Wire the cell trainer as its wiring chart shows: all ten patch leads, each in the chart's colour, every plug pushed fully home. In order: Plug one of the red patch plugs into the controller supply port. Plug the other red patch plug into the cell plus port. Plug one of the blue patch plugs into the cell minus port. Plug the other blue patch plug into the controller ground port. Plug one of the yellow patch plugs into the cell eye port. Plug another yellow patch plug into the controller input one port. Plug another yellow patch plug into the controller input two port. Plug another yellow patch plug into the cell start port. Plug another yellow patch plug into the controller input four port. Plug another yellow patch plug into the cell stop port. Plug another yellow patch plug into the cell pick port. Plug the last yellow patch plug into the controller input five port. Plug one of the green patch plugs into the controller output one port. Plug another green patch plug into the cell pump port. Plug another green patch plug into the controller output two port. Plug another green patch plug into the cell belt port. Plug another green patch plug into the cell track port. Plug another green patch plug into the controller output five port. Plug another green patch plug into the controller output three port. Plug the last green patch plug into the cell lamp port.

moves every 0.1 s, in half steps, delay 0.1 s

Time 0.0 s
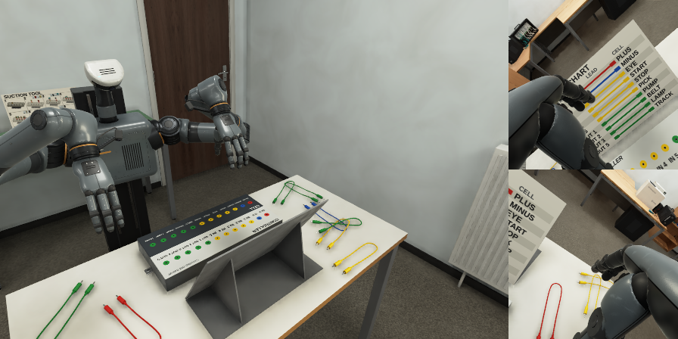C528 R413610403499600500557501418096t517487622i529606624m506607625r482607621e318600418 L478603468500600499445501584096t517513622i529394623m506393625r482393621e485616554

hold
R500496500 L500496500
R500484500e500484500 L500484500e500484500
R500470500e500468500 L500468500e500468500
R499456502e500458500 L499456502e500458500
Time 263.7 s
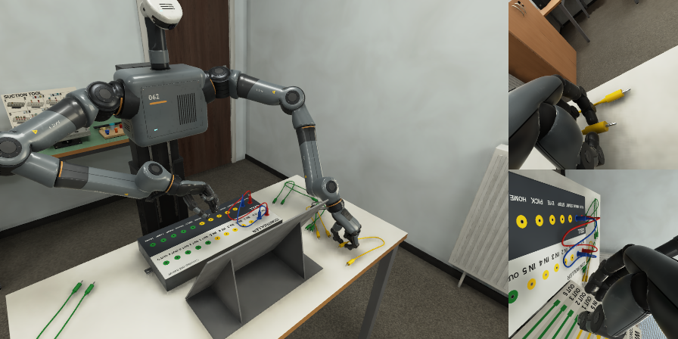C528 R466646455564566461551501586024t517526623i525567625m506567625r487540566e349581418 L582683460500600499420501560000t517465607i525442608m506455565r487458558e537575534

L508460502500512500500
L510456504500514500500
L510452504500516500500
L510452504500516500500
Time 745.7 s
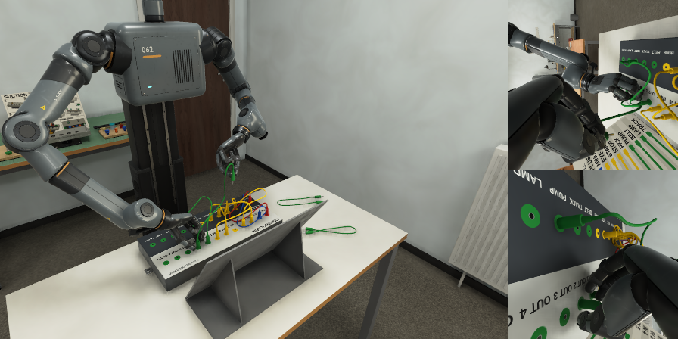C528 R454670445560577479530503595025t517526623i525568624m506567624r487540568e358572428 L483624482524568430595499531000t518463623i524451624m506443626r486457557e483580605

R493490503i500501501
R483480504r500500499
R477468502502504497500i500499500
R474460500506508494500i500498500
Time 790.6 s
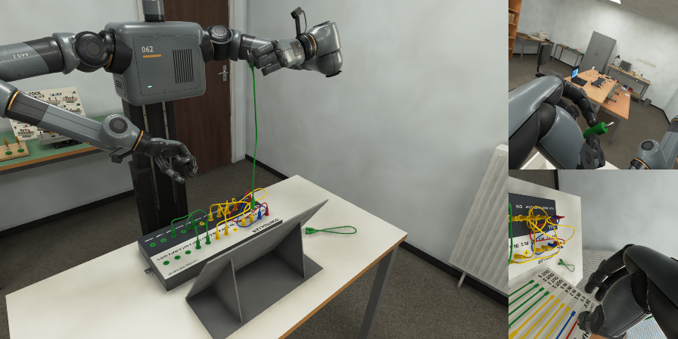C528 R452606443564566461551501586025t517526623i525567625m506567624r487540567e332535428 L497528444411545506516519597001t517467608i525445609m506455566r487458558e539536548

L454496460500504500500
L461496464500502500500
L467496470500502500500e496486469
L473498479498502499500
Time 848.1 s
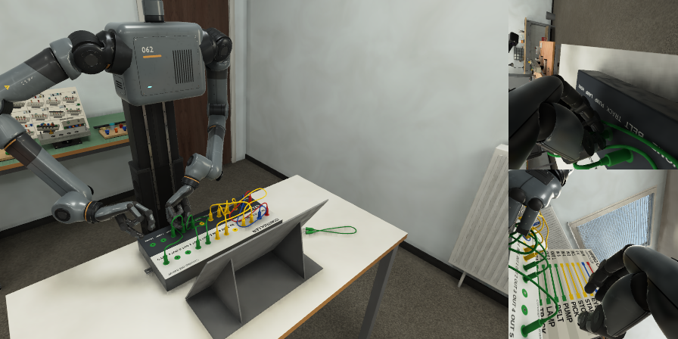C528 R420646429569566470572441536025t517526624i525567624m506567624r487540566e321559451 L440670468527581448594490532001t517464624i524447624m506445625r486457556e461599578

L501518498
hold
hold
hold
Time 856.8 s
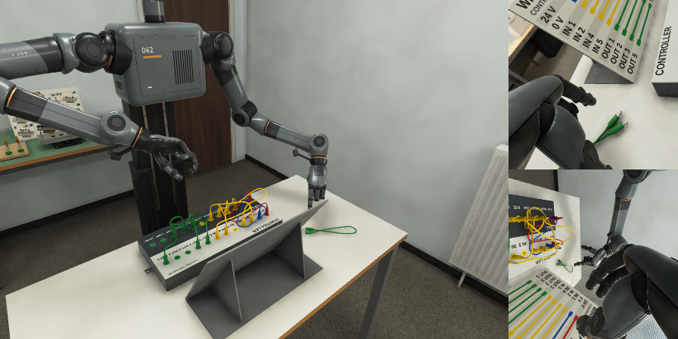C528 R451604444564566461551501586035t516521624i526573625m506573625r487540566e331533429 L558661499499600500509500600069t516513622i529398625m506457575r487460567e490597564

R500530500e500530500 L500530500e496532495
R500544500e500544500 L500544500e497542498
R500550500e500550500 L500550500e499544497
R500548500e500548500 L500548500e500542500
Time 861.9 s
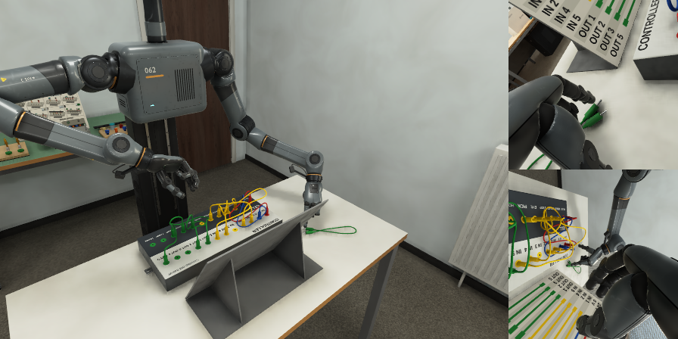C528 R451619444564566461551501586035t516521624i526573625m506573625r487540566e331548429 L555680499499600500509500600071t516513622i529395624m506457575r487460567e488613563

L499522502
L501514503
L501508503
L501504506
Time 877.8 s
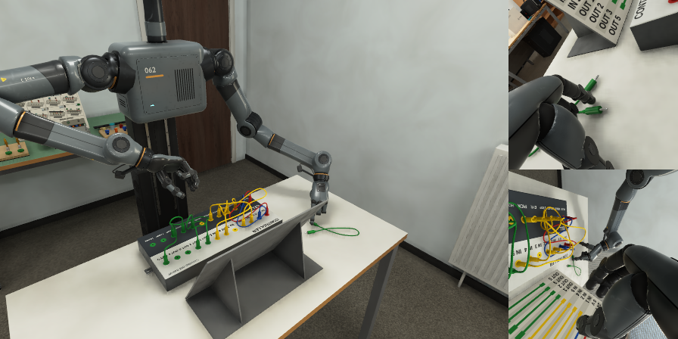C528 R451619444564566461551501586035t516521624i526573625m506573625r487540566e331548429 L564683508499600499511501599069t517512622i529396624m506457575r487460567e496610564

L498494485500518500500t500492500i499513500
L501494484499518502500t500491500i499512497
L501494484500518500500t500493499i499511492
L499498486500518500500t500494495i500505493
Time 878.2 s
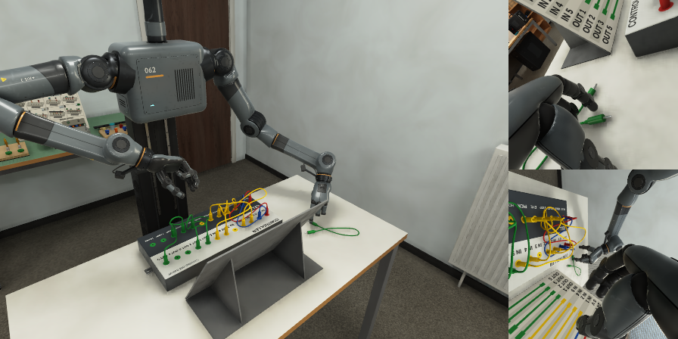C528 R451619444564566461551501586035t516521624i526573625m506573625r487540566e331548429 L564682504498600499526501597048t517499624i527412623m506457575r487460567e500608561

L499500486500518500500t500490488i500507488
L500500481500518500500t500488485i499511491
L498504480500518500500t500490488i499511493
L497506482500516500500t500490494i499510498
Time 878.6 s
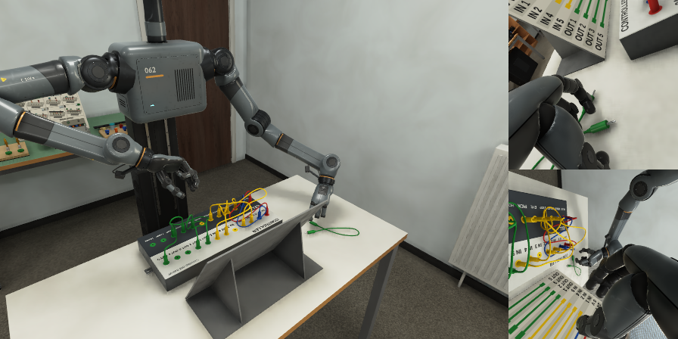C528 R451619444564566461551501586035t516521624i526573625m506573625r487540566e331548429 L564682501499600500539501592029t517486611i527424610m506457575r487460567e505606557

L498506485500516500500t500491498
L500504488500514500500t500498499i500505498r500500499
L501504491500510500500t500501500i500501500
L500504493500506500500t500499500
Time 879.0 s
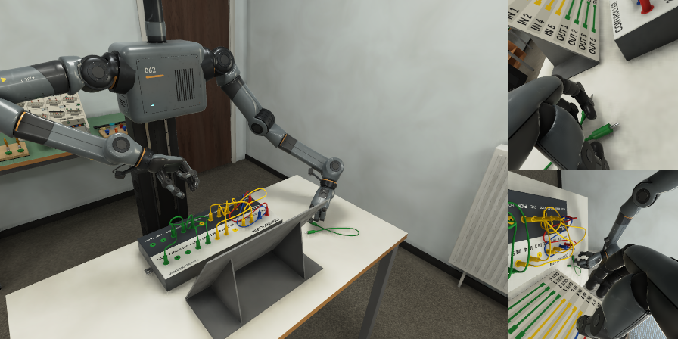C528 R451619444564566461551501586035t516521624i526573625m506573625r487540566e331548429 L564683498499600500549501587017t517479607i526433608m506457575r487460567e509603552

L500504496t500497500
Lt500499499i500502499
Lt500494498i499507497m500500498r500500498
Lt500499500i500499500m500499500r500500501
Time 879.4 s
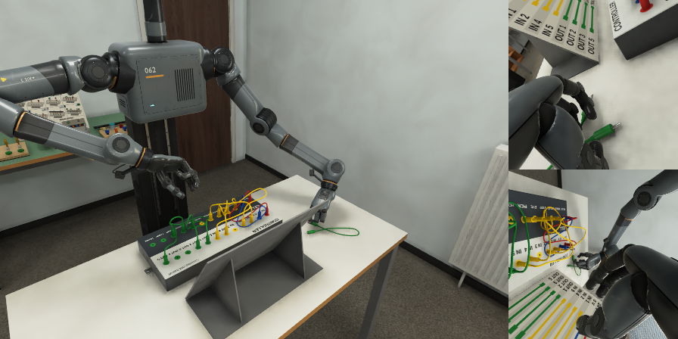C528 R451619444564566461551501586035t516521624i526573625m506573625r487540566e331548429 L564684497498600500550501586016t517477607i526433609m506457575r487460566e510602551

Lt500499501i500497501m500500501r500500501
R500506500 L500498500e494510499
R500514500e500514500 Le491522504
R500524500e500524500 Le491532511
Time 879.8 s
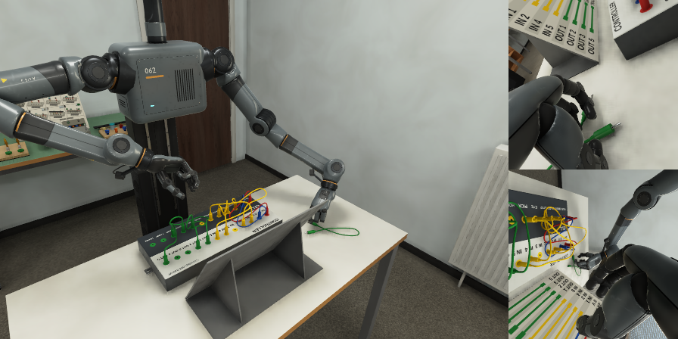C528 R451620444564566461551501586035t516521624i526573625m506573625r487540566e331548429 L564684497498600500550501586015t517475608i526432609m506456575r487460567e510602550

R500528500e500530500 Le492536514
R500532500e500532500 Le492538514
R499532502e500532500 Le494538513
R500528500e500528500 L498500499e495532511
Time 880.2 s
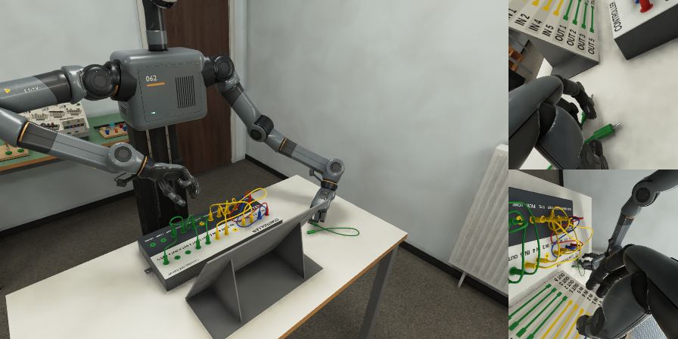C528 R451626444564566461551501586035t516521624i526573625m506573625r487540566e331555429 L564684497499600500550501586015t517475608i526432609m506456575r487460567e508610553

R500520500e500520500 Le498524508
R500510500 L500502500
hold
hold
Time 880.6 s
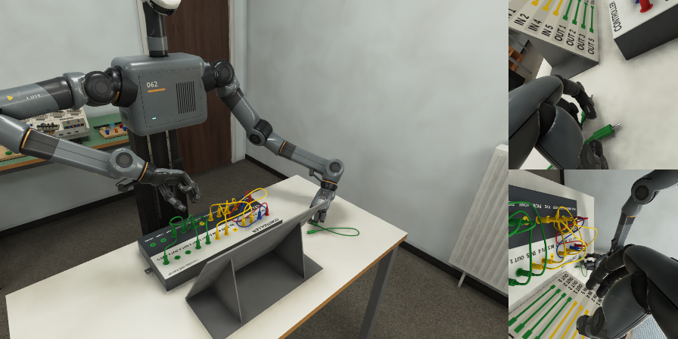C528 R451630444564566461551501586035t516521624i526573625m506573625r487540566e331559429 L564684497498600500550501586015t517475608i526432609m506456575r487460567e507615555

hold
Lt500498500i500502500
L498502499t500496499i500503499m500500499r500500499
L497504498t500498500i500502500r500500501
L497504498500498500500t500497499i500503499r500500499
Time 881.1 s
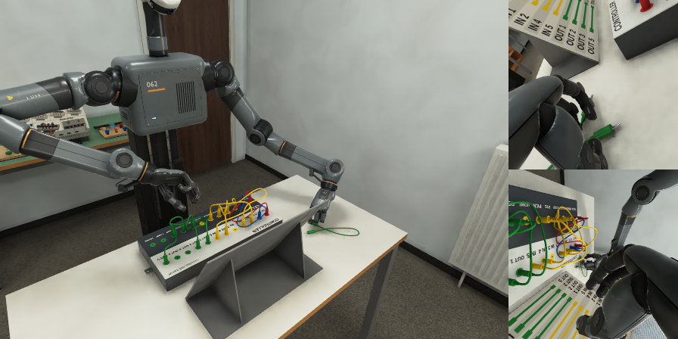C528 R451630444564566461551501586035t516521624i526573625m506573625r487540566e331559429 L564684497498600500550501586011t517473607i526434608m506456575r487460566e507615555

L497504498t501493498i500507498m500500497r500500497
L498504499501498498500t500501500i500501500m500500501r500500499
L499510502i500497501r500500501
L500518504
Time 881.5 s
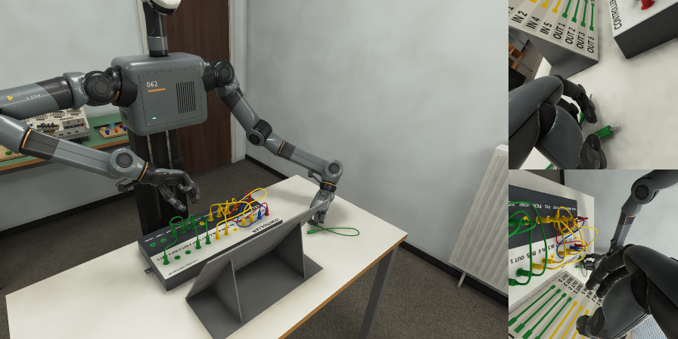C528 R451630444564566461551501586035t516521624i526573625m506573625r487540566e331559429 L563685496499600500549500587007t518470606i525437608m506457574r487460565e507615555

L502516504i500498501
L505510503
L504506505
L501506506
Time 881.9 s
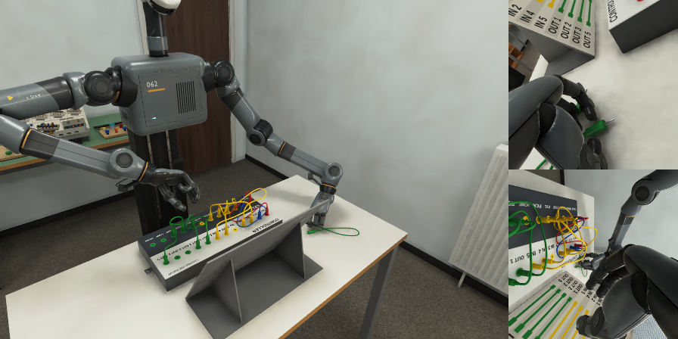C528 R451630444564566461551501586035t516521624i526573625m506573625r487540566e331559429 L564688497499600500549500587011t517473607i526434609m506456575r487460566e507615554

L501508506
L501510506
L502508504
L502506504
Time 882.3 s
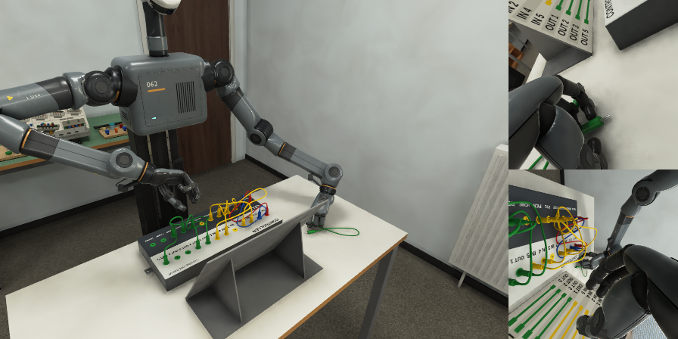C528 R451630444564566461551501586035t516521624i526573625m506573625r487540566e331559429 L564690498499600500549500587011t517473607i526434609m506456575r487460566e508615554

hold
hold
hold
Lt500496501i500504501
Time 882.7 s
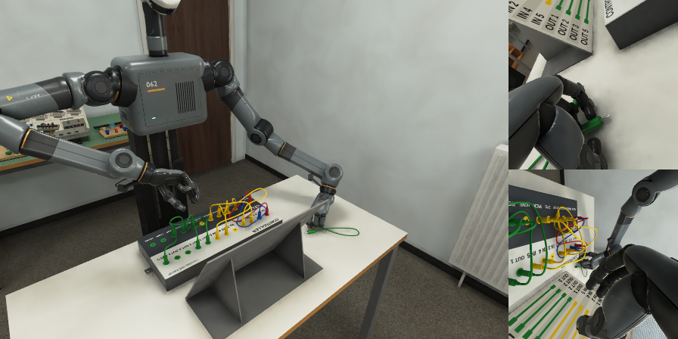C528 R451630444564566461551501586035t516521624i526573625m506573625r487540566e331559429 L564690498499600500549501587011t517473607i526434608m506456575r487460566e508614554

hold
Li500505500
Lt500498500i500505500
Li500505500
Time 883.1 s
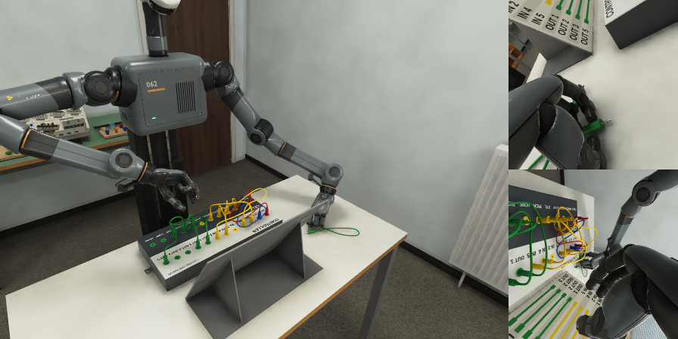C528 R451630444564566461551501586035t516521624i526573625m506573625r487540566e331559429 L564690498499600500549500587005t517469608i525439609m506456575r487460566e508614554

Lt500498500i500504500
Li500504500
Lt500501500i500500501
Lt500499499i500502499m500500498r500500499
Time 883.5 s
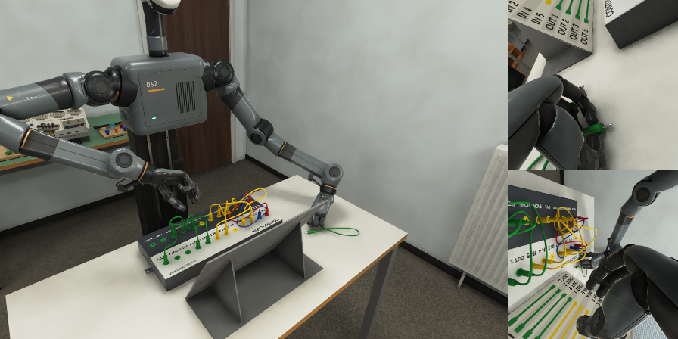C528 R451630444564566461551501586035t516521624i526573625m506573625r487540566e331559429 L564690499499600500549500587002t517468607i525443609m506456575r487460566e508614554

Lt500498499m500500497r500500497
Lt501496499i500503499
Lm500500497r500500497
Lm500500497r500500497
L499502502i500503499m500500497
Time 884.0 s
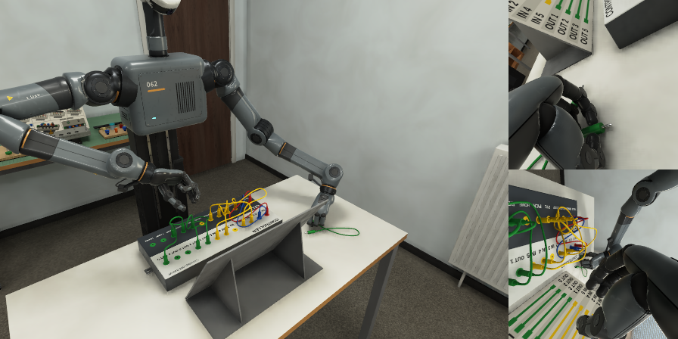C528 R451630444564566461551501586035t516521624i526573625m506573625r487540566e331559429 L564690498499600500549500587001t518468607i525444608m506456571r487460563e508614554

Lm500500497r500500497
hold
L499500502t500497499m500500497r500499498
L499498502
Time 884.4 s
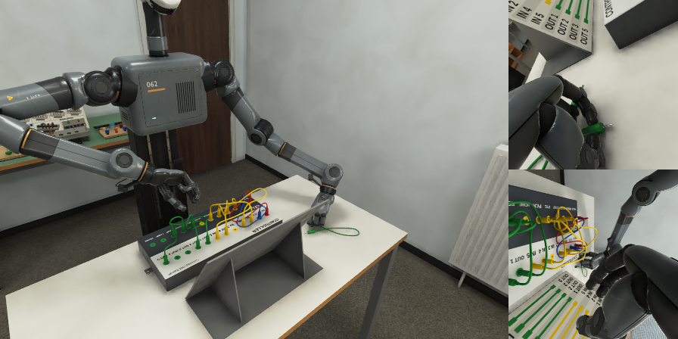C528 R451630444564566461551501586035t516521624i526573625m506573625r487540566e331559429 L564690499499600500549500587001t518468607i525444608m506456568r487460560e508614554

L500496500
L500494500i500504499m500499499r500499499
L500492500
L500488500
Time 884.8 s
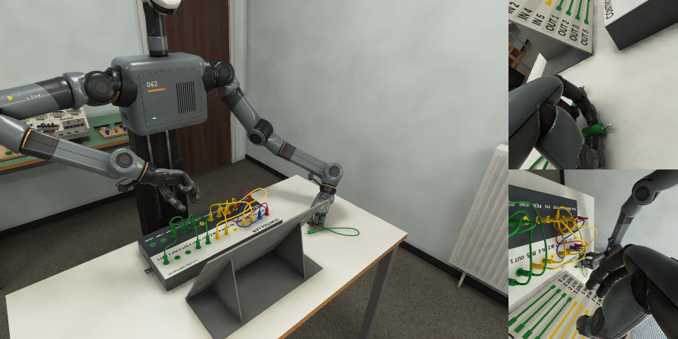C528 R451630444564566461551501586035t516521624i526573625m506573625r487540566e331559429 L564689499499600500549500587001t517468607i525444609m506456566r487458558e508615554

L502484501
L502482501
L500478500
L498482499
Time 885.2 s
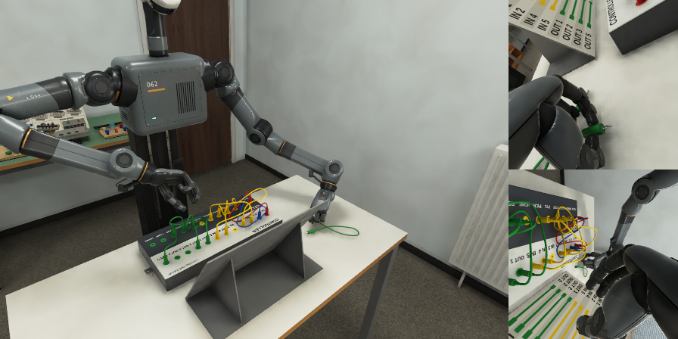C528 R451630444564566461551501586035t516521624i526573625m506573625r487540566e331559429 L564686499499600500549500587001t517468607i525444609m506455566r487458558e507615556

L500490500
hold
L500500500
hold
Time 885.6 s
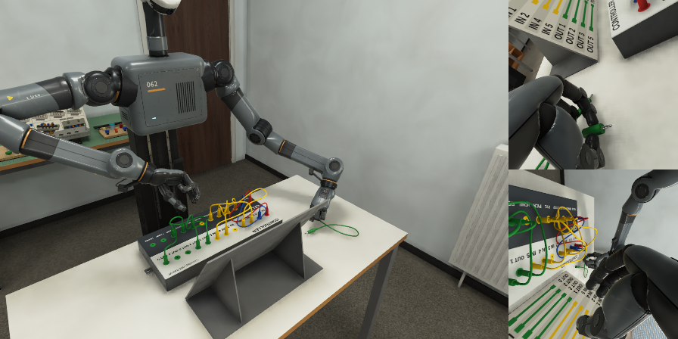C528 R451630444564566461551501586035t516521624i526573625m506573625r487540566e331559429 L564684499499600500549500587001t517468607i525444609m506455566r487458558e507615557

L500496500502498504500
L500486500504496509500
L501474498506494513500
L502466497508490517500
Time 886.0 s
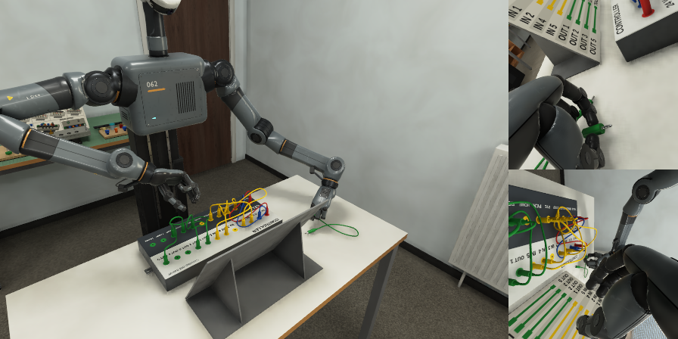C528 R451630444564566461551501586035t516521624i526573625m506573625r487540566e331559429 L564682499495600502547501588001t517468607i525444609m506455566r487458558e508614556

L502462497509488520500
L503462499508488521500e518488485
L502460501508490521500
L501460503507490523500
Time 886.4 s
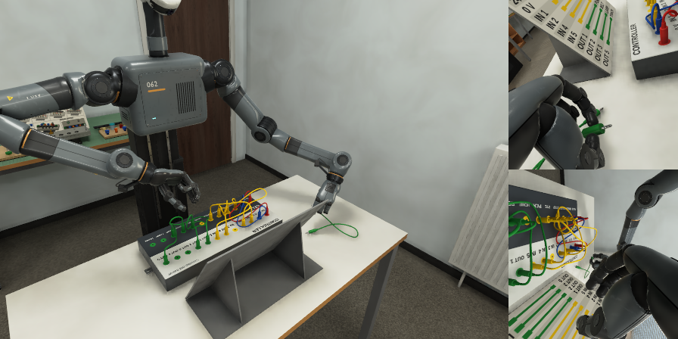C528 R451630444564566461551501586035t516521624i526573625m506573625r487540566e331559429 L564673499480598507539501592001t517468607i525444609m506455566r487458558e512612554

L502462504507488523500
L501462506504488524500
L497464505502490523500
L497464505502490523500
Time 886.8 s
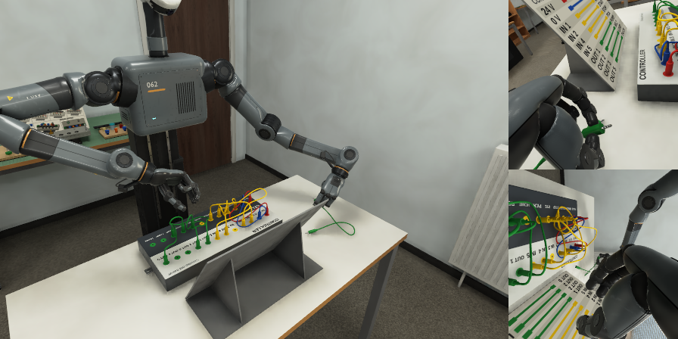C528 R451630444564566461551501586035t516521624i526573625m506573625r487540566e331559429 L564665499462592509531504595001t517468607i525444609m506455566r487458558e516608552

L498460503504488524500
L498460503504488524500
L495458504502490523500
L494454506502490523500
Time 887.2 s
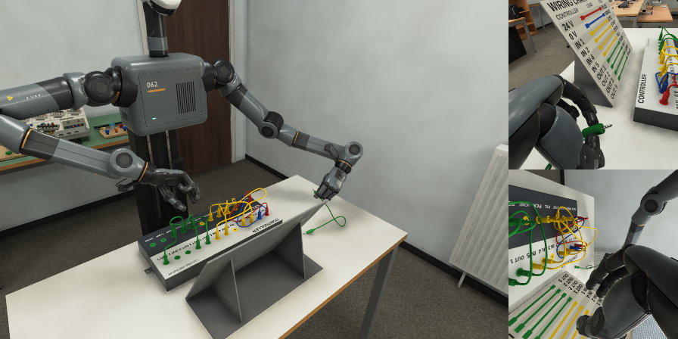C528 R451630444564566461551501586035t516521624i526573625m506573625r487540566e331559429 L563656500446584507522506597001t517468607i525444609m506455566r487458558e519606551

L494450506502488523500
L492442505500488523500
L491436506496490521500
L490436508496490521500e500500523
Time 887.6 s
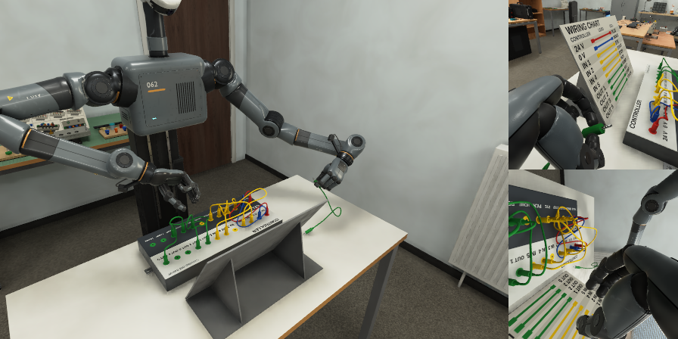C528 R451630444564566461551501586035t516521624i526573625m506573625r487540566e331559429 L561643501432574502512509599001t517468607i525444609m506455566r487458558e519605552

L490436508497490520500e502496532
L489436510497490520500e501498533
L489434507496490518500e499498532
L488438504496490518500e497498531
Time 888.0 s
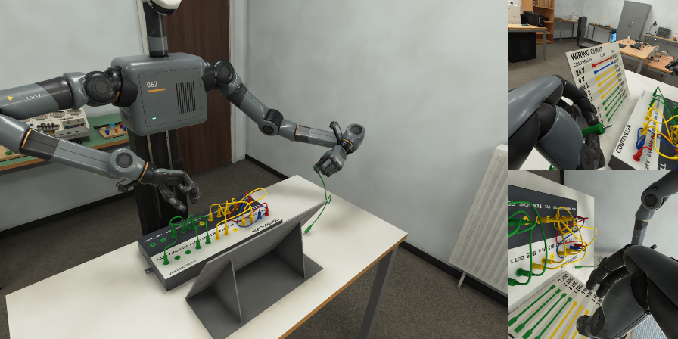C528 R451630444564566461551501586035t516521624i526573625m506573625r487540566e331559429 L558629503423564495503512599001t517468607i525444609m506455566r487458558e519605559

L486436503497492517500e498496534
L483432504496492514500e498496538
L483432504495492511500t502497499i500504497e497492543
L483434504496492510500e499488544
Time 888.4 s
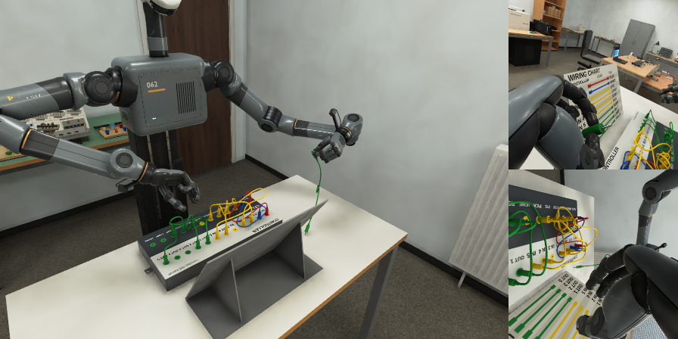C528 R451630444564566461551501586035t516521624i526573625m506573625r487540566e331559429 L555614503417555488496515599001t517468607i525444609m506455566r487458558e518604566

L485440502496492510500e499488539
L485448498496494507500e499488532
L488460497496496507500e499488525
L489472498499496506500
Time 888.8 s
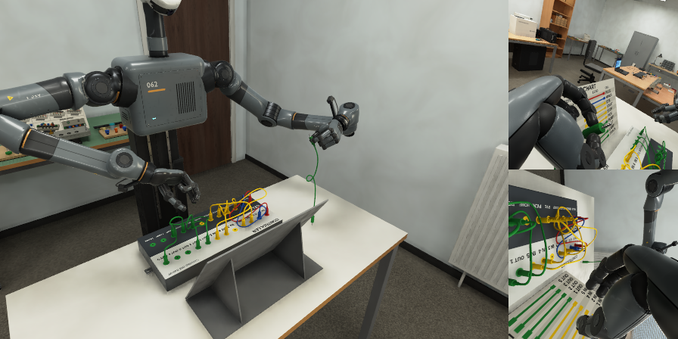C528 R451630444564566461551501586035t516521624i526573625m506573625r487540566e331559429 L552602503415550483490517598001t518468607i525445608m506455566r487458558e518601575

L493484500e499494513
L497494501
L500498500
hold
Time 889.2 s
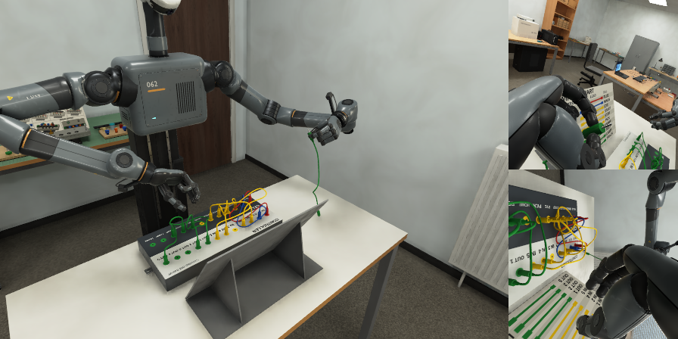C528 R451630444564566461551501586035t516521624i526573625m506573625r487540566e331559429 L551598503415548481488517598001t518468607i525445608m506455566r487458558e518600578

hold
hold
hold
R500496500 L500496500
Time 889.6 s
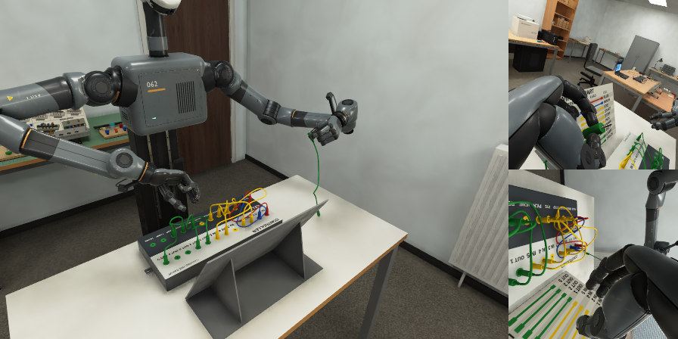C528 R451630444564566461551501586035t516521624i526573625m506573625r487540566e331559429 L551598503414548481488517598001t518468607i525445608m506455566r487458558e518600578

R500484500e500484500 L500484500e499486502
R500470500e500470500 L500470500e499470502
R499456502e500458500 L499458502e499460502
R499448502e500448500 L499448502e502456501
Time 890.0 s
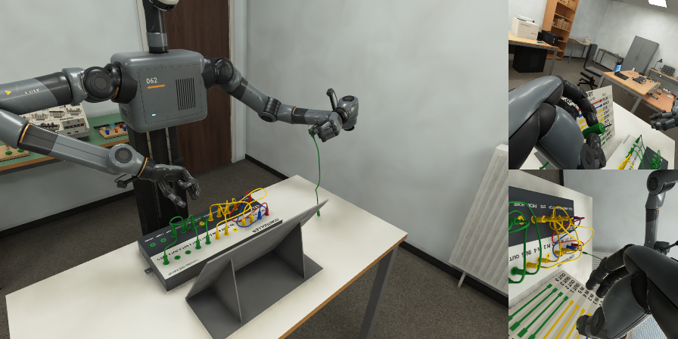C528 R451625444564566461551501586035t516521624i526573625m506573625r487540566e331556429 L551594503414548481488517598001t518468607i525445608m506455566r487458558e518597578

R500452500e500452500 L500450500e502456501
R500460500e500460500 L500460500e500460500
R500460500e500460500 L500462500e499460502
R498460499e500460500 L500460500e499460502
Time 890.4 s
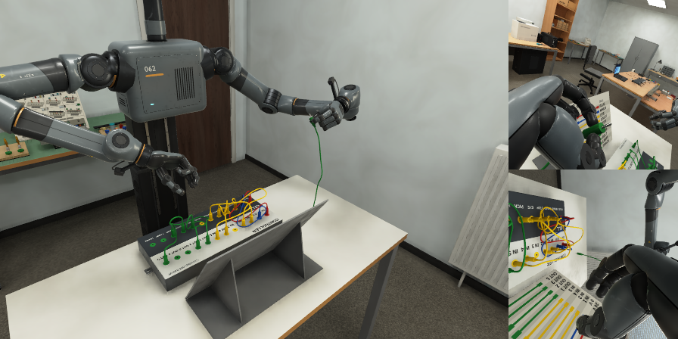C528 R451615444564566461551501586035t516521624i526573625m506573625r487540566e331545429 L551584503414548481488517598001t518468607i525445608m506455566r487458558e518587578

R498462499e500462500 L500460500e500460500
R500462500e500464500 L498460499e498462499
R500464500e500466500 L498464499e498462499
R500474500e500474500 L500474500e496466500
